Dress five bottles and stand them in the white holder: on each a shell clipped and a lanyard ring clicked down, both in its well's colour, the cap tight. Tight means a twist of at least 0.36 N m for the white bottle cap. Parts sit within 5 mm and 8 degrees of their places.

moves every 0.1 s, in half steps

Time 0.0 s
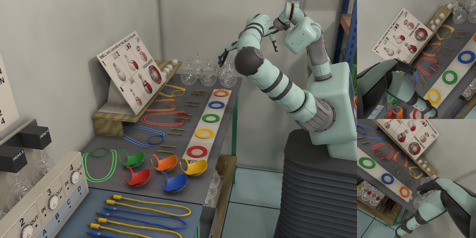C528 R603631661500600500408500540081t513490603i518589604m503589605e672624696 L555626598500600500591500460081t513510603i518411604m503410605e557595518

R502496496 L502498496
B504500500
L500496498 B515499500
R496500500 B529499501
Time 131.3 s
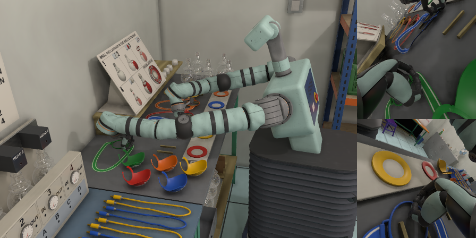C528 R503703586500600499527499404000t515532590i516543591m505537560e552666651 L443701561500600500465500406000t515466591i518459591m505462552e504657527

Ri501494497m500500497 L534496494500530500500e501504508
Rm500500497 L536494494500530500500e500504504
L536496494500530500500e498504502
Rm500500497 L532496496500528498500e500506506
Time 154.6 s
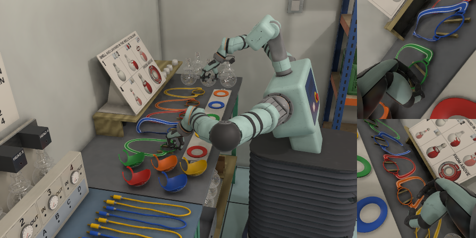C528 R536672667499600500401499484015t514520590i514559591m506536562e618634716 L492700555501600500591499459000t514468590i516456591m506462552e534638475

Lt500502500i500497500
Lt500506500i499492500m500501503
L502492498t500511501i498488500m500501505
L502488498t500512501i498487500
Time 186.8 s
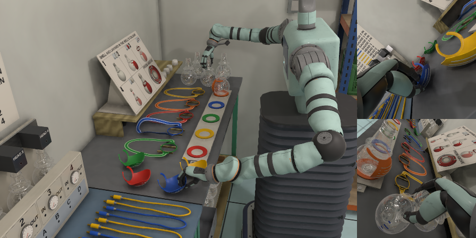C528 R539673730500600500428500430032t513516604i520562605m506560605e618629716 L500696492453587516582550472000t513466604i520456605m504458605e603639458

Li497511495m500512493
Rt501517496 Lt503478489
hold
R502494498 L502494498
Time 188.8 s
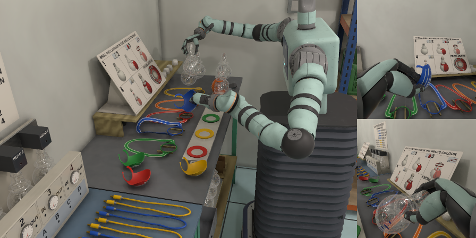C528 R513637682499570429402485486030t512517604i520561605m505559605e608625716 L517648566488554583595530494000t513466604i520456605m505458605e582641464

R464450434458516493500 L526442604539514482500
R466452432460516494500 L528442602539514482500
R468454434464514494500 L530440602537516482500
R472458436466512494500 L532440600537516482500
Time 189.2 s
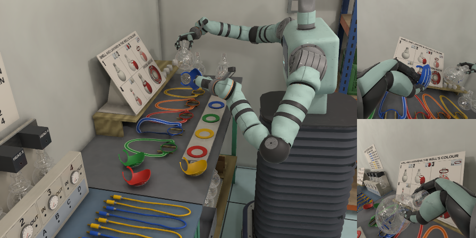C528 R505626667494547412401490502030t512518604i520561605m505559605e602627713 L523635589504529596598519491000t513466604i520456605m505458605e571655482

R474462438468512494500 L530444594535516482500e464548598
R477468444472512494500 L531448588533514482500e470538596
R481474447476510497500 L527452580529514484500e480532595
R485476451478508499500 L520456569527514484500e487524587
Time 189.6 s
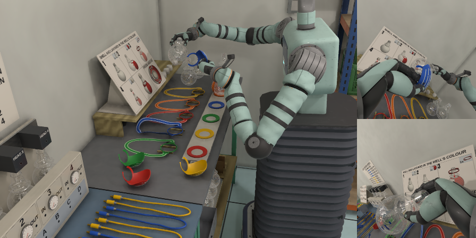C528 R500619656489530405401495511030t512518604i520561605m505559605e597627711 L529624607515506599598509484000t513466604i520456605m505458605e564664503

R487480455480506497500 L502466558523512483500e484510569
R489486459484504497500t502520495i499488497m501490496 L483476545517510485500t501478489m499511494
R490490465486506499500t502515496i499490497m501492497 L470486526511506491500
R494492474488506499500 L465494510
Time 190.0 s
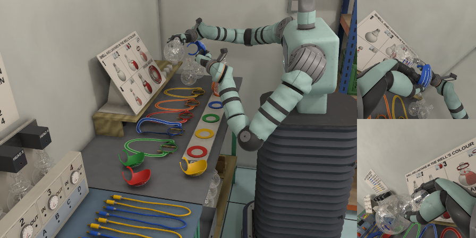C528 R497616647485517403401499515030t512517604i520560605m505559605e593628709 L528617619524489596597501476000t513466604i520456605m506458605e560664514

R499492484492502499500i498491498 L480496501
Rt502517497 L496496498
hold
L502496498
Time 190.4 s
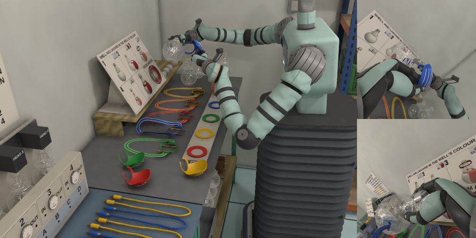C528 R496615644483512402401500517030t512516604i520560605m506559605e593628709 L524617620524488596597501476000t513466604i520456605m507458605e558663514

L500496498
L492498501499502508500
L482498503501504514500
L478498503501506516500
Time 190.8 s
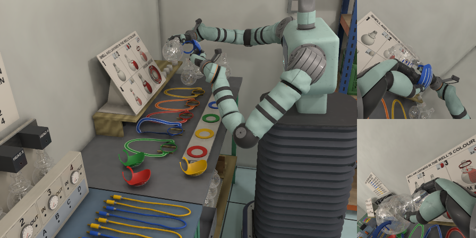C528 R496615644483512402401501517030t512517605i519560605m506559605e593628709 L522617621526489596597506474000t513466604i520456605m507458605e556660513

L480496503501506516500
L482496501
L486496501
L488496501
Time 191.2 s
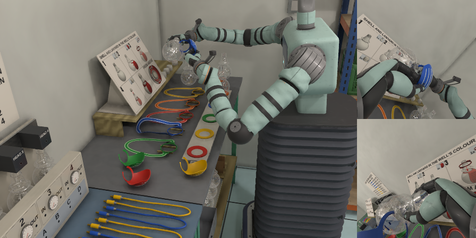C528 R496615644483512402401501517030t512516605i519560605m506559605e593628709 L517617621529491595595513472000t513465604i520456605m507458605e551655511

L488496501500498500500
L488498501498492500500
L490498499498484500500
L490496499500478498500
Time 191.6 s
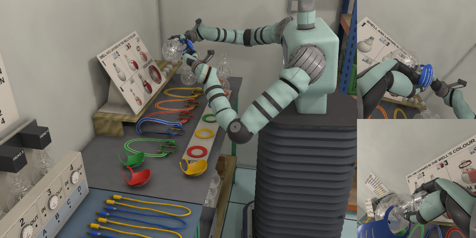C528 R496615644483512402401501517030t512517605i519560605m506559605e593628709 L515617622525492596596512476000t513466604i520457605m507458605e552657514

Rt503519495i499489497m500491497 L488496499500474496500
Rt503521494i499487497m499489497 L486498499500472496500i497509496m497512493
Rt502523493i499485496m499487496 L486498499500472496500
Rt501520495i498487497m499489497 L486498499500472496500e531524548
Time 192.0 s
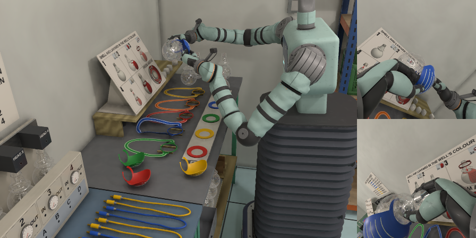C528 R496615644483512402401501517030t513518604i520561605m505559605e593628709 L510617622504491600599510497000t512466604i519457605m505458605e562667526

Rt501515496i498489497m500491497 L488498499500476498500e518514535
Rt502517496i498488497m500490497 L494496500500486498500e511506523
Rt503519495i499486497m500488496
Rt503521494i499484496m500487495 L500496500500498500500
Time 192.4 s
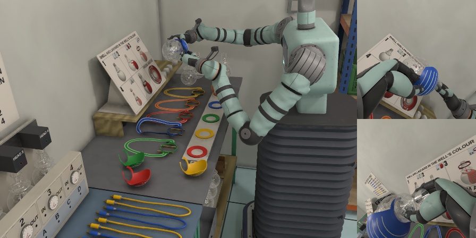C528 R495615645483512402401500517029t512519604i520562605m505560605e593628709 L508617622493492599599508508000t511466603i518456605m505457606e565669530

hold
Ri498484496 Lt503483493i499508497m500510494
R504498492 L500496500t501494498i500503499m500504498
Lt500501500i500499500m500499500e492496496
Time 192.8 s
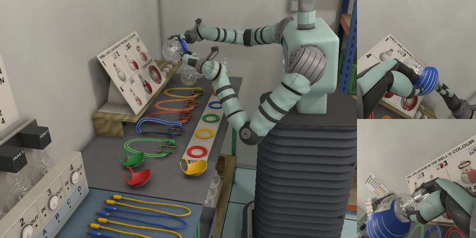C528 R495615645483512402401501517029t512519604i520562605m505560605e593628709 L508617622493492599599508508000t511466604i518456605m505457606e565669530

L502496498t500501500i500499500
Lt500501500i500498500m500498500
Lt500502500i500497500m500498500
Lt500503500i500496500m499496500
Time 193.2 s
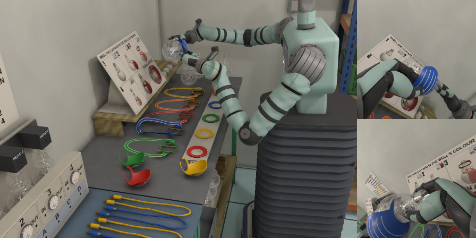C528 R496615644483512402401501517029t513519604i520561605m505559605e593628709 L508617622492492599599508508002t511469604i518454605m505455606e564668529

Rt502514496i498489497m500491497 L502498496i499496500m499495500
L503498490t500501500i499498500m499495500
L503498482
Rt502516496i499491498m500493498 L503498478t500499500
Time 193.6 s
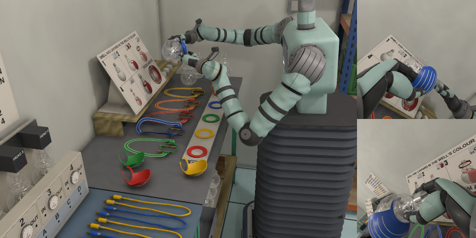C528 R496615644483512402401500517030t513517604i519560605m505558605e593628709 L509618620492492599599508508007t511471604i517450605m504452605e564669528

L504498474m500498500
R502496498502498502500 L504500468i500501500
R504498500511488509500t502520495i499490497m500493497 L504500462m501500500
R506502504523476515500t502522494i499489497m500492497 L503502458498500502500i501503499
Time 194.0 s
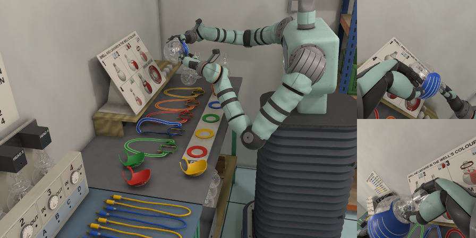C528 R496615644485513402401499515030t513517604i520560605m505558605e592630708 L509618615492492599599508508008t511470604i517449605m504449606e565669522

R516510505531468522500t501517496i499491498m500494498 L493518449488498503500t501501500i501501500m501499500e492486435
R527520510537464524500t502518496 L482532437476496504500i502499500m501500499
R541532513540462527500 L473546424463494508500t502502500
R555538515544460529500t502520495i498489497m500492497 L467552414455494511500
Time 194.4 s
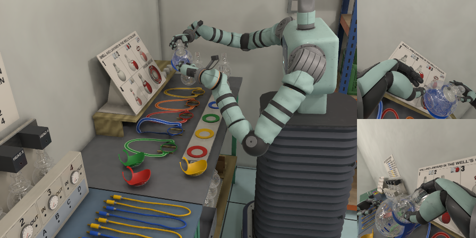C528 R502621647507540409404479484029t512517604i520560605m506558605e589633705 L505626600489510599599514509008t512471604i519450605m505449605e564664504

R569546516546460529500t502522494i498488497m500491497 L462556407449494513500i501499500
R579552517546460527500t502524494i499487497 L456558403445494515500e489410393
R585556515548462527500t503525492i499485496m499489496 L456560403443496514500e494406405
R589558514548462527500 L454558401443496514500e501414426
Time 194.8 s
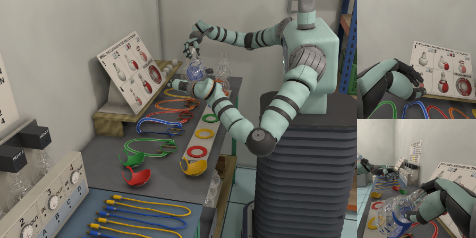C528 R519634651518572433419472448028t512518604i520560605m506558605e597633709 L495641579482547587596527505010t513472604i520449605m505449605e562646481

R589558512548460527500 L454558403445496517500e504426444
R583558511549462525500 L456560403445494517500e505438458
R574556509547464525500 L456560403447494517500
R562552506545466525500 L456560405451496515500
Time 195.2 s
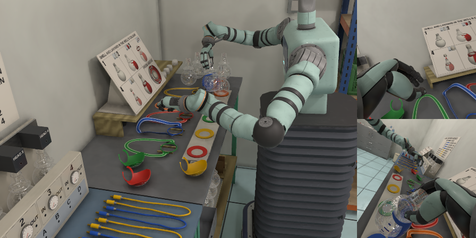C528 R537648655514594468443481420028t512518604i520559605m505557605e607632713 L484656556471575560592540494010t513472604i520449605m505449605e564633470

R544546503541470521500 L459560411455496515500
R530542500535476518500 L463558420457496515500
R518542497527482516500 L464556428461496514500
R510542497517486509500 L468552440467496514500
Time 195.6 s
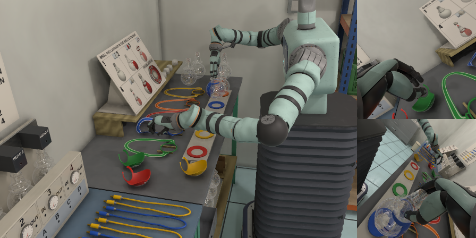C528 R543659656502600496461497408028t512518604i520559605m505557605e611634714 L475670537461586533587546482010t513472604i520449605m505449605e566631469

R506542498508492504500 L471550456471496514500
R504540500t502517496i498489497m500492498 L476548470473498512500
R502522500 L479540487481498509500
R502504500e498512494 L484532501
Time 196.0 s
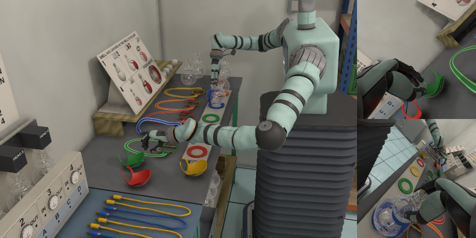C528 R543668656500600499465500406028t513518604i519559605m505557605e612638712 L468681529453587516583549474010t513472604i520449605m505449605e565638472

L492518503498498502500
hold
R502496500502500500500
hold
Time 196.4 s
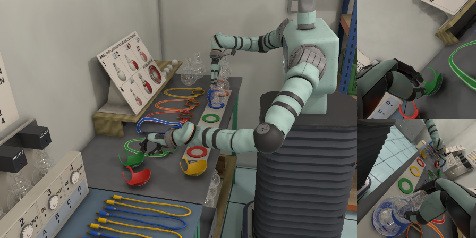C528 R543668656500600500465500406028t513517604i519559605m506557605e612639712 L467684529452587514583550475010t513472604i520449605m505449605e565640474

hold
hold
R502502500494500502500 Lt500507500i500493500m500493500
R502508502490500505500 Lt500509500i500491500m500491500
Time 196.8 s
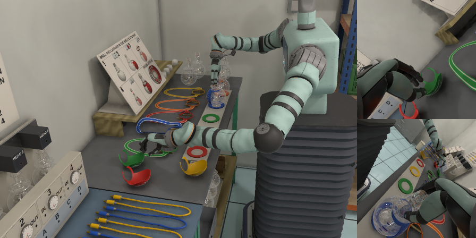C528 R543668656499600497465497406028t513517604i519559605m506557605e613639711 L467684529452587514583550475015t513475604i520446605m505447605e565640474

R502508504492500505500
R502506502494500504500
R502506500
hold
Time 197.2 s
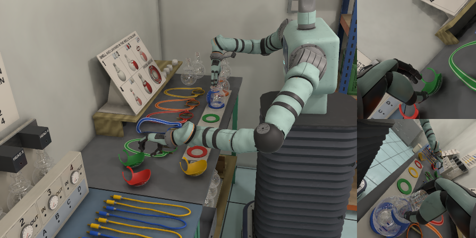C528 R543670657497600493465493407028t513517604i519559605m506557605e615642710 L467684529452587514583550475027t513481604i520440605m505441605e565640474

Rt501521495m500492497
R502502500t502524494i499487497m500491497
Rt502526492i499486496m500489496
R502502500
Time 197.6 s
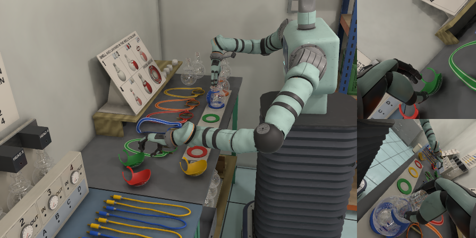C528 R543670657497600493465493407028t512517604i519559605m506557605e615642710 L467684529452587514583550475028t513481604i520440605m505441605e565640474

Rt502519495i499490497m499492497
Rt501507499i499497499m500497499
R502500500t500499500i500501500m500501500
Rt500499500i500501500
Rt501498500i500502500m500502500
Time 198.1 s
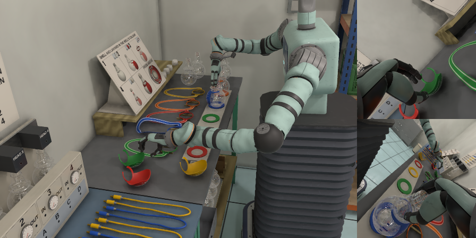C528 R543670657497600493465493407032t511515604i519561605m506558605e615642710 L467684529452587514583550475028t513481604i520440605m505441605e565640474

Rt501498500i500502500m500502500
R502492498t501495500i500506500m500508500
R502464498t501489500i500512501m500514500
R502432502500502500500i500512501m500514500
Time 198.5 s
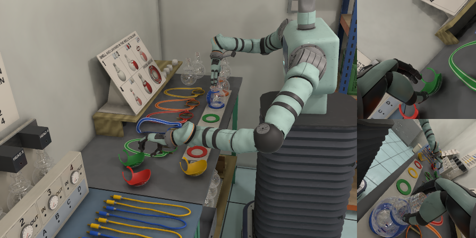C528 R543667657497600493465493407043t512510604i520567605m506566605e615640711 L467684530452587514583550475028t513481604i520440605m505441605e565640474

R495414514498508500500i500508500 L502498500
R488414531496514500500t500497500
R474444568498524498500e503462514
R460478602502534496500e509478509
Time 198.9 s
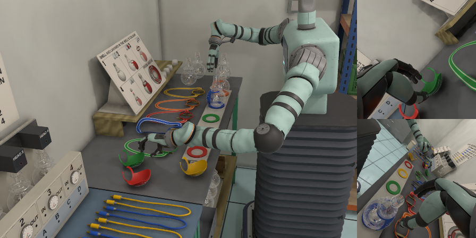C528 R540651665497600493454492411059t513503604i520575605m506575605e614629716 L467684529452587514583550475028t513481604i520440605m505441605e565640474

R457496618504538496500t500501500e508484506
R458502620506536498500
R458500620508536499500
R458496620508536497500
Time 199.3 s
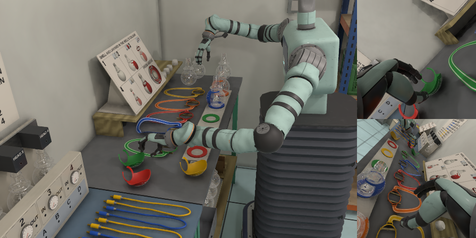C528 R529651691498600496431496427058t512504604i520575605m506575605e615625717 L467684530452587514583550475028t513481604i520440605m505441605e565640474

R459494618508536499500
R459490618508536499500
R459488610508534499500
R460490602506534500500
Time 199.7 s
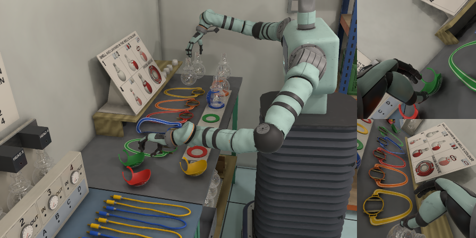C528 R521649714500600500416500445058t512504604i520575605m506575605e607621717 L467684530452587514583550475028t513481604i520440605m505441605e565640474

R462496590504532500500
R465502578504530500500
R472518560502528500500
R481534541500526500500
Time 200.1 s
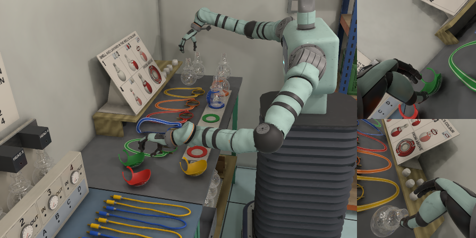C528 R512650735501600500405501468058t512504604i520575605m506575605e597620714 L467684530452587514583550475028t513481604i520440605m505441605e565640474

R491540519500516502500
R500538504
R502522500
hold
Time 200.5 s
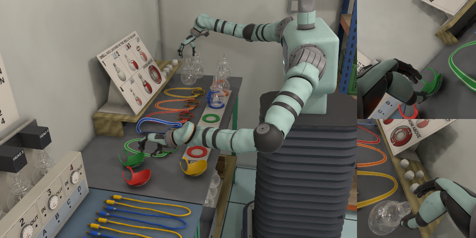C528 R510658738500600499403500475058t512504604i520575605m506575605e596623712 L467684530452587514583550475028t513481604i520440605m505441605e565640474

R502498496
hold
hold
R502518500 L492512501500502500500
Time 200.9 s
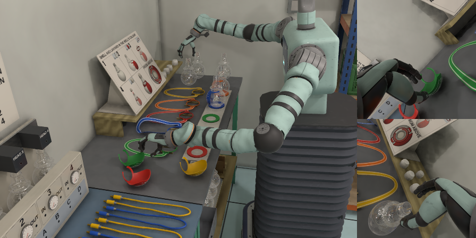C528 R510658738500600500403500475058t512504604i520575605m506575605e596623712 L467684530452587514583550475028t513481604i520440605m505441605e565640474

R502540500 L482528503500504500500
R502544498 L478532503500506500500
R502538498 L480530503
R502532498 L486524503500504500500
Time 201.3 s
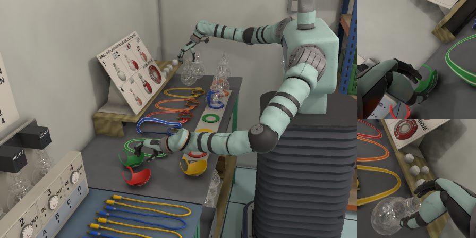C528 R510667738500600500403500475058t512504604i520575605m506575605e596627711 L462691531453587516582550472028t513481604i520440605m505441605e561643479

R504526500 L490520501
R504518498 L492514501
R502512496 L494508502
R502504498 L498502500
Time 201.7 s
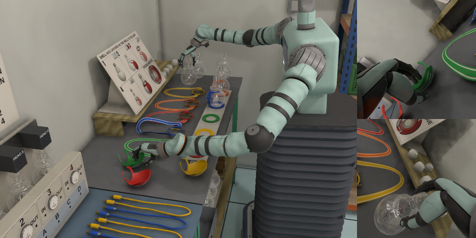C528 R511672738500600500403500475058t512504604i520575605m506575605e596630710 L460695531453587517582550471028t513481604i520440605m505441605e560645482

L502500500
R502496498
hold
Rt500503500i500497500m499497500 Lt500498500i500502500m500502500
Rt500505500i500494500m499495500 Lt500496500i500505500m500504500
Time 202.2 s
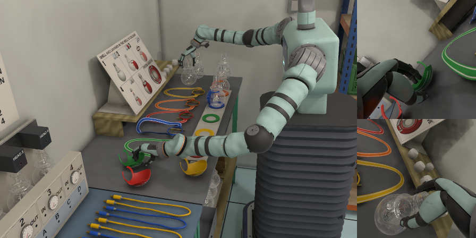C528 R511673738500600500403500475056t513505604i519573605m505574605e596630710 L460696531453587517582550471026t513480604i520441605m505441605e560646483

Rt500505500 Lm500504500
Rt500505500i500494500m500495500 Li500505500m500504500
Rt500504500i500495500m500495500 Lt500497500i500505500m500504500
Rt500504500i500495500m500495500 Li500505500m500504500
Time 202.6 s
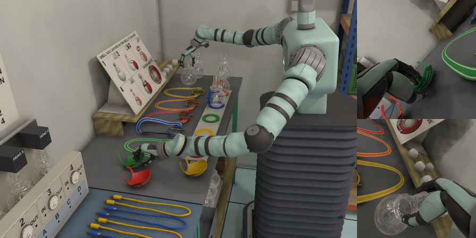C528 R510673738500600500403500475044t513511604i519566605m505568605e596630710 L460696531453587517582550471017t513476604i520447605m505446605e560646483

Rt500504500i501495500m500495500 Lt500497500i500505500m500504500
Rt500504500i501495500m500495500 Li500505500m500504500
Rt500504500i500495500m500495500 Lt500497500i500505500m500504500
Rt500499500i499500500m500495500 Li500505500m500505500
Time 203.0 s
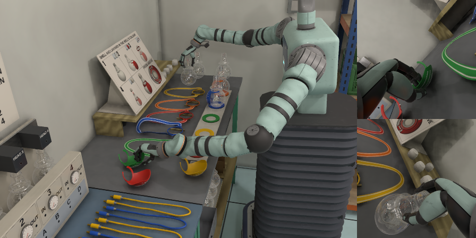C528 R510673738500600500403500475036t513513605i520562605m505562605e596630710 L460696531453587517582550471009t513474604i520453605m505451605e560646483

Ri500501500m500495500 Lt500497500i500505500m500505500
Rt500501500i500499500m501500500 Lt500497501i500505500m500505500
Rt501513498i500494499m500497498 Lt500497500m500505500
Rt501521496i499490498m500494497 Lt500496500
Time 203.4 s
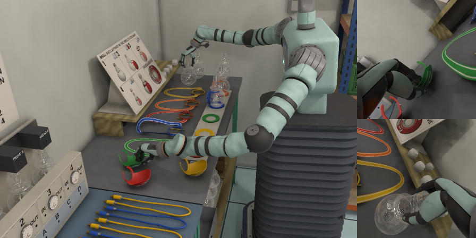C528 R510673738500600500403500475034t513514604i520561605m505560605e596630710 L460696531453587517582550471001t513471604i520458606m505457605e560646483

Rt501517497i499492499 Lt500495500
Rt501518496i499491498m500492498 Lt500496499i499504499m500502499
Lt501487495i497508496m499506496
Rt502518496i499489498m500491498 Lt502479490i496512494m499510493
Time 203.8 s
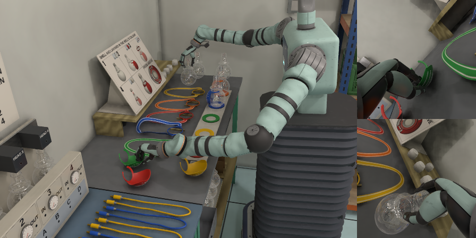C528 R510673738500600500403500475033t513515604i520561605m505560605e596630710 L460696531453587517582550471000t513469604i520460605m505458605e560646483

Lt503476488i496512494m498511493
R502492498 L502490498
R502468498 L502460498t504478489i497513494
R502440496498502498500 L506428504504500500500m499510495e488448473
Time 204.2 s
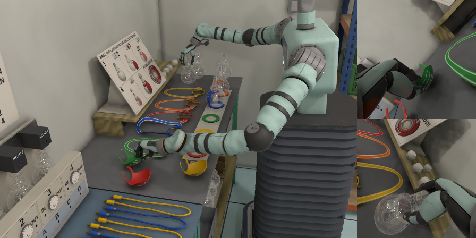C528 R510669738500600500403500475032t513515604i521561605m505559605e596629710 L460690532453587517582550471000t513467603i519459605m507459604e559643481

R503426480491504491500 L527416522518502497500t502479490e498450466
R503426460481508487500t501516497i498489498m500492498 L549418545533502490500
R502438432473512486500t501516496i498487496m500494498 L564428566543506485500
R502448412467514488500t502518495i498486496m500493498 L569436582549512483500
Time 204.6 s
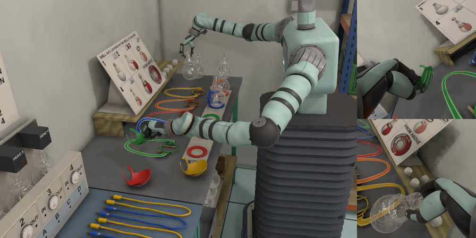C528 R511656729508599487402505481022t513521604i520559605m505553604e596622712 L469675542459584536584550480000t512468603i520459605m503459605e561635474

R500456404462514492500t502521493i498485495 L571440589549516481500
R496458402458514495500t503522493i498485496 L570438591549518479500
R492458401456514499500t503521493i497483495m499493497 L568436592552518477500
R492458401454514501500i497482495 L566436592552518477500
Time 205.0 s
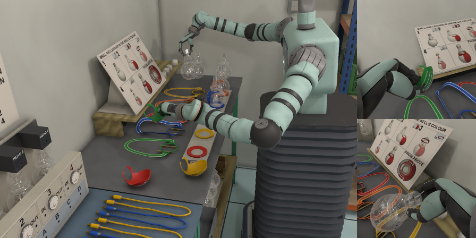C528 R509645703508588454400505492016t512525603i520558605m505548602e598623713 L486659566480566573591541488000t512468603i520459605m503459605e563636473

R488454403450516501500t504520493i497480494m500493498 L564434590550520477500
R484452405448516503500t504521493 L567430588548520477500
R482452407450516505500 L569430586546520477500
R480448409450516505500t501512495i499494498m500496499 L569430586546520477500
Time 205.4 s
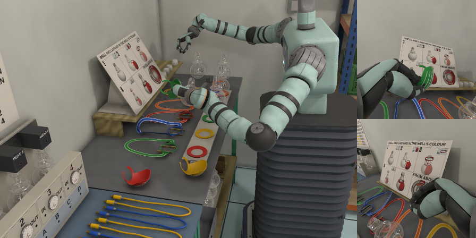C528 R505634682499565424400502503000t514538600i519544602m505543601e599627713 L502644586502538593595528487000t512468603i520459605m503459605e561642478

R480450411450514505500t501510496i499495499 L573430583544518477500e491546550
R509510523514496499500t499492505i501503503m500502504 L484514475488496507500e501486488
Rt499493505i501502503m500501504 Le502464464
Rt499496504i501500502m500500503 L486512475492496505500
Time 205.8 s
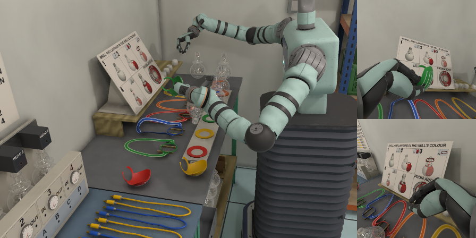C528 R505635682500566425400502502000t513533604i520547605m505544605e599627712 L501644586502538592595528486000t512468603i520459605m503459605e560643479

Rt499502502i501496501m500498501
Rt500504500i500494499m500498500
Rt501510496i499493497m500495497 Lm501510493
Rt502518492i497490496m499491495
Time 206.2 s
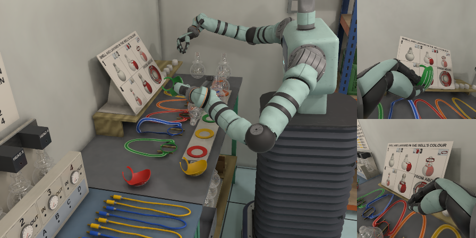C528 R505635682500566425400502502000t513536604i520542605m506542605e599627712 L501644586502538592595528487000t512468603i520459605m504459604e561643480

Rt503526487i496488495m498487493
Rt503524488i497488495 Lt502479490m499509494
R505502484506500498500t503519490i499490495m499492495 L501494492492500494500
R513512457519502491500t501501499i504500499m500508501 L501488478479500481500
